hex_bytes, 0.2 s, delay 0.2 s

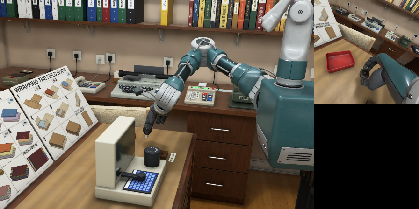R -18 491 1179, -30 95 9, 7 -7 99, 27, tips 15 25 124, 24 68 126, 6 67 125, -10 43 56, -22 42 51. Camera 579, 1 31 95, 100 -3 0

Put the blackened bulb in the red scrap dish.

8E485881C800800800DFA8008008007FD7F67F3800800800800800800800800800
